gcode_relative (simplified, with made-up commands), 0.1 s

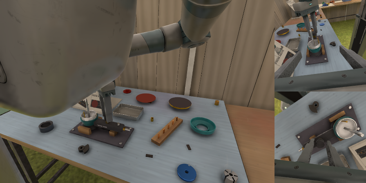R 309 88 90, 1 -1 -100, 60 80 0, 40. L 272 307 129, 0 -91 -41, -100 0 0, 128. Base. Camera -105 -228 431, 83 36 -42, 38 -92 -2

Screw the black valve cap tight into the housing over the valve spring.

T1 G91 G1 X0.0 Y0.0 Z0.0 A0.0 B0.0 C0.0 S38.1
